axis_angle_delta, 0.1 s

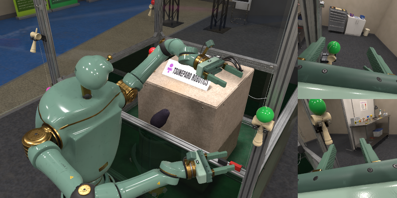R 695 115 1108, 69 71 13, 72 -69 0, 55. L 601 277 1335, 98 -17 -10, -17 -98 0, 97. Camera 881 -579 1798, -51 66 -54, 79 61 0

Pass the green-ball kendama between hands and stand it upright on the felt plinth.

right position: -0.1 0.0 -1.6; rotation: 0.64 0.17 0.75 0.1
left position: -0.1 0.0 -1.5
